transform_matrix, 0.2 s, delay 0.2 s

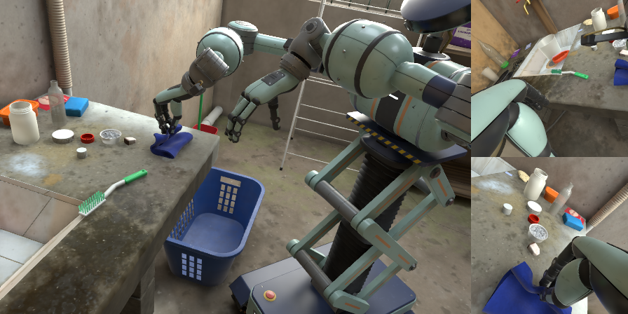R 619 -271 868, 0 1 -100, 68 -74 -1, 1, tips 15 37 125, 22 52 126, 4 53 127, -13 47 121. L 518 -18 988, 0 0 -100, -100 0 0, 96, tips 15 12 123, 21 -106 124, 4 -106 125, -13 -107 122. Camera 924 548 1343, -46 -71 -53, -87 47 13
right matrix: 0.738 0.675 0.000 0.619 0.675 -0.738 0.011 -0.271 0.007 -0.008 -1.000 0.868; gripper: 0.001; thumb: 0.015 0.037 0.125; index: 0.022 0.052 0.126; middle: 0.004 0.053 0.127; ring: -0.013 0.047 0.121
left matrix: 0.001 -1.000 -0.001 0.518 -1.000 -0.001 0.001 -0.018 -0.001 0.001 -1.000 0.988; gripper: 0.096; thumb: 0.015 0.012 0.123; index: 0.021 -0.106 0.124; middle: 0.004 -0.106 0.125; ring: -0.013 -0.107 0.122

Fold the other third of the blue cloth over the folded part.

right matrix: 0.738 0.675 -0.003 0.611 0.675 -0.738 0.011 -0.262 0.005 -0.010 -1.000 0.853; gripper: 0.000; thumb: 0.016 0.053 0.119; index: 0.020 0.041 0.121; middle: 0.005 0.045 0.123; ring: -0.013 0.046 0.121
left matrix: 0.001 -1.000 0.000 0.518 -1.000 -0.001 0.001 -0.018 -0.001 0.000 -1.000 0.988
